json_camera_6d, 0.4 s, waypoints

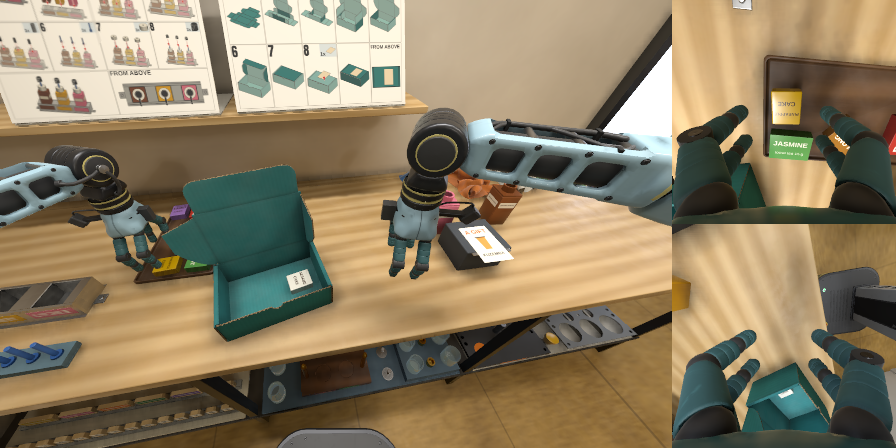R 127 61 429, 1 73 68, -14 67 -73, 57, tips 19 -36 131, 19 36 131, -19 36 131, -19 -36 131. L -437 63 538, 0 74 68, -23 -66 72, 74, tips 19 45 131, 19 -45 131, -19 -45 131, -19 45 131. Base. Head 0 43. Camera 496, 0 -73 -68
{"right": {"position": [0.127, 0.061, 0.429], "rotation": [0.990, 0.092, -0.107, -0.141, 0.673, -0.726], "gripper": 0.057, "thumb": [0.019, -0.036, 0.131], "index": [0.019, 0.036, 0.131], "middle": [-0.019, 0.036, 0.131], "ring": [-0.019, -0.036, 0.131]}, "left": {"position": [-0.437, 0.063, 0.538], "rotation": [-0.972, 0.159, -0.173, -0.235, -0.657, 0.716], "gripper": 0.074, "thumb": [0.019, 0.045, 0.131], "index": [0.019, -0.045, 0.131], "middle": [-0.019, -0.045, 0.131], "ring": [-0.019, 0.045, 0.131]}, "base": [0.000, 0.000, 0.000], "head": [-0.002, 0.750]}

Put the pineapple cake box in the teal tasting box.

{"right": {"position": [0.127, 0.061, 0.428], "rotation": [0.990, 0.092, -0.107, -0.141, 0.673, -0.726], "gripper": 0.057, "thumb": [0.019, -0.037, 0.131], "index": [0.019, 0.037, 0.131], "middle": [-0.019, 0.036, 0.131], "ring": [-0.019, -0.036, 0.131]}, "left": {"position": [-0.440, 0.063, 0.543], "rotation": [-0.972, 0.154, -0.176, -0.234, -0.668, 0.706], "gripper": 0.075, "thumb": [0.019, 0.046, 0.131], "index": [0.019, -0.046, 0.131], "middle": [-0.019, -0.045, 0.131], "ring": [-0.019, 0.046, 0.131]}, "base": [0.000, 0.000, 0.000], "head": [-0.003, 0.750]}
